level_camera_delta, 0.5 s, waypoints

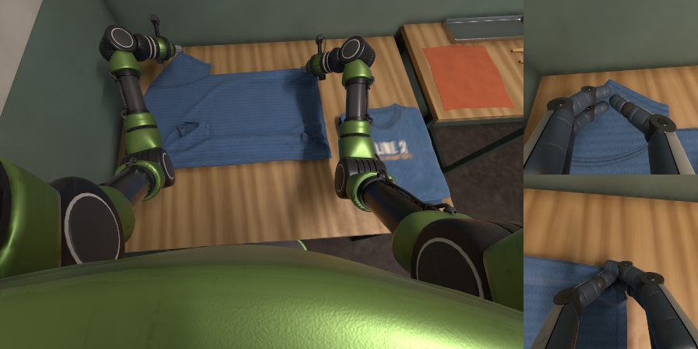R 180 674 659, -5 76 64, 98 -10 19, 0, tips 0 -1 144, 12 0 146, -12 9 147. L -315 620 698, -4 65 76, 99 12 -4, 0, tips 0 7 143, 12 -8 146, -12 -9 146. Base. Camera 730, 0 94 35, 100 0 0

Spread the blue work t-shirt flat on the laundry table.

R500500500t500523484i500481489m500477489 L502535526484500500551t500528502i500474501m500475500 B500500500
